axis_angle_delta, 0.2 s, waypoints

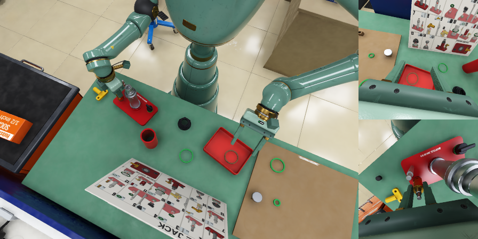R 463 -141 84, -2 6 -100, 20 98 5, 25. L 391 407 179, 74 7 -67, 9 -100 0, 67. Base. Camera 660 321 853, -30 -21 -93, -58 81 1

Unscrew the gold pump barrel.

right position: 0.1 0.0 0.0; rotation: 0.09 -0.06 0.99 9.0; gripper: 0.0
left position: -0.1 0.0 0.0; rotation: 0.50 -0.86 0.10 0.4
base: 0.0 0.0 0.0
